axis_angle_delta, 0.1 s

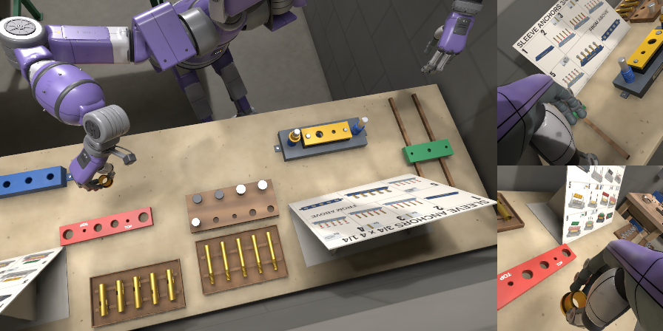R 285 -515 138, 0 0 -100, 1 -100 0, 21, tips 15 28 124, 24 63 126, 6 65 125, -10 43 56. L 505 439 209, 0 0 -100, -71 71 0, 50, tips 15 -14 124, 24 -79 125, 6 -79 125, -10 -40 66. Base. Camera 657 -340 920, -23 21 -95, 56 82 4

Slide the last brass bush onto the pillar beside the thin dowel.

right position: 3.5 1.4 0.4; rotation: 0.03 -0.05 1.00 8.5; gripper: 0.6; thumb: 0.1 1.0 -0.2; index: -0.1 -0.4 -0.1; middle: 0.1 -0.5 -0.2; ring: 0.0 -0.1 0.1
left position: 0.0 0.0 0.0; gripper: 5.0; thumb: 0.0 0.0 0.0; index: 0.0 0.0 0.0; middle: 0.0 0.0 0.0; ring: 0.0 0.0 -0.1
base: 0.0 0.0 0.0
